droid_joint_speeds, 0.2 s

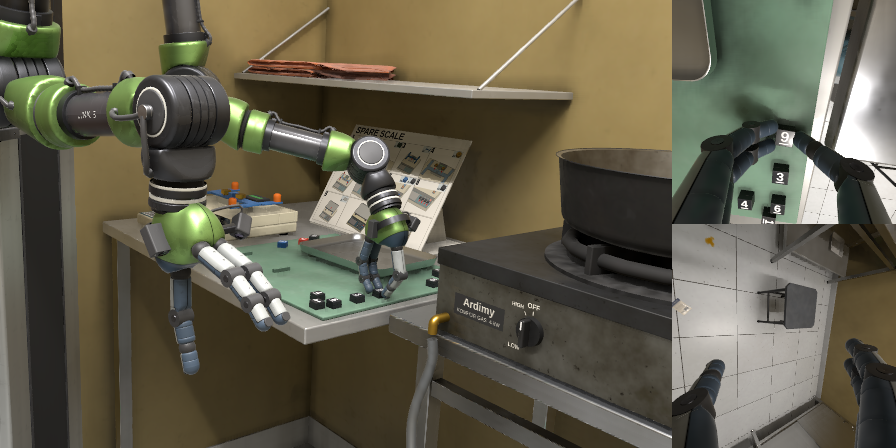R joints 35 -22 118 0 -100 0, 336 -398 147, 48 -34 -81, 66 -47 58, 126, tips 0 -75 146, 12 74 147, -12 74 147. L joints 3 -1 79 31 -58 119, 479 204 26, -5 6 -100, 69 -72 -8, 17, tips 0 18 145, 12 -15 147, -12 -16 146. Torso joints 843. Base. Camera 498 -1076 423, -8 97 -21, 99 9 5

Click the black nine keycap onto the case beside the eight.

[0.00, 0.00, 0.00, 0.00, 0.00, 0.00, 0.00, 0.000, 0.000, 0.000, 0.000, 0.000, 0.000, 0.000, 0.000, 0.000, 0.01, -0.04, 0.15, -0.03, -0.10, 0.05, 0.99, 0.000, -0.017, -0.008, 0.000, 0.008, -0.004, 0.000, 0.008, -0.003, 0.000, 0.000, 0.000, 0.00]
